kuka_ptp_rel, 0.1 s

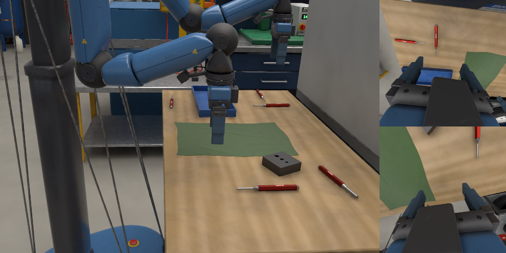R joints 9 -7 119 0 -112 -9, 381 -262 101, 0 0 -100, 0 -100 0, 94. L joints -3 33 82 0 -115 3, 612 183 195, 0 0 -100, 0 -100 0, 94. Torso joints 819. Base. Camera 321 -1107 460, -1 92 -38, 100 2 2

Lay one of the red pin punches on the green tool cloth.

R: PTP_REL {A1 -0.04, A2 -0.05, A3 0.08, A4 -0.01, A5 -0.01, A6 0.04}
L: PTP_REL {A1 0.03, A2 -0.05, A3 0.11, A4 0.02, A5 -0.04, A6 -0.02}
SET_base({forward 8.5, left -9.3, turn_left 0.49})
